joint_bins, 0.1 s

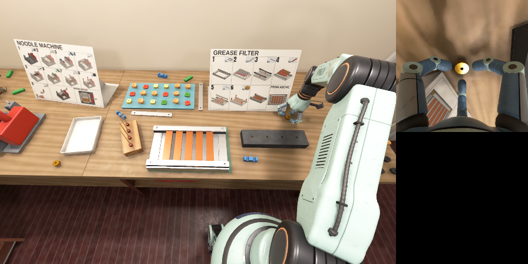R joints 25 57 69 2 51 -156, 571 -263 13, 0 1 -100, -64 77 1, 42, tips 0 -29 133, 25 14 133, -25 14 133. Torso joints 321. Base. Head 0 57. Camera 38 210 696, 54 0 -84, 0 -100 0

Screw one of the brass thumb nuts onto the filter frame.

128 130 127 128 127 128 75 128 128 128 128 128 128 128 128 128 128 128 128 128 128 128
